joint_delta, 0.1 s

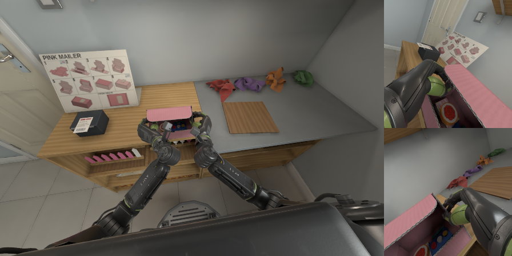R joints 9 16 -43 118 -48 -63 129, 503 -71 95, 81 48 -33, 56 -81 18, 6, tips 17 39 124, 26 62 127, 8 57 125, -10 43 56, -22 42 51. L joints 12 7 -44 110 -63 -84 133, 510 119 96, 93 -10 -35, -17 -97 -19, 0, tips 20 -41 124, 23 -56 125, 8 -51 124, -10 -43 56, -22 -42 51. Torso joints 360. Base. Head -8 52. Camera 94 -11 542, 61 -9 -79, -14 -99 0

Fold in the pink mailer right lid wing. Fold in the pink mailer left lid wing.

R506506502507524500484501t500500500i500500500m501501500r500500500l501499501 L498500498494504505507500t493475488i497516493m496513492r500501500l500501500 B500500500
